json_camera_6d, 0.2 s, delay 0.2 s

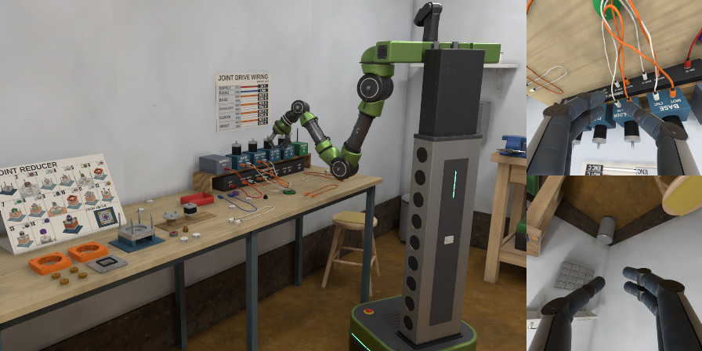R 970 -274 2637, 11 39 91, -97 23 2, 24, tips 0 -21 145, 12 20 147, -12 20 146. L 72 -143 2312, -15 73 66, -95 7 -29, 25, tips 0 22 145, 12 -20 146, -12 -20 146. Base. Camera 1443, 0 -97 -24
{"right": {"position": [0.970, -0.274, 2.637], "rotation": [0.205, 0.890, -0.407, -0.973, 0.232, 0.018], "gripper": 0.024, "thumb": [0.000, -0.021, 0.145], "index": [0.012, 0.020, 0.147], "middle": [-0.012, 0.020, 0.146]}, "left": {"position": [0.072, -0.143, 2.312], "rotation": [0.262, 0.676, -0.689, -0.953, 0.069, -0.294], "gripper": 0.025, "thumb": [0.000, 0.022, 0.145], "index": [0.012, -0.020, 0.146], "middle": [-0.012, -0.020, 0.146]}, "base": [0.000, 0.000, 0.000]}

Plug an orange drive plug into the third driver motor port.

{"right": {"position": [0.969, -0.274, 2.637], "rotation": [0.205, 0.890, -0.407, -0.972, 0.233, 0.019], "gripper": 0.025, "thumb": [0.000, -0.021, 0.145], "index": [0.012, 0.021, 0.147], "middle": [-0.012, 0.020, 0.147]}, "left": {"position": [0.072, -0.143, 2.312], "rotation": [0.262, 0.676, -0.688, -0.953, 0.070, -0.294], "gripper": 0.025, "thumb": [0.000, 0.022, 0.145], "index": [0.012, -0.020, 0.146], "middle": [-0.012, -0.021, 0.146]}, "base": [-0.048, 0.015, -0.230]}
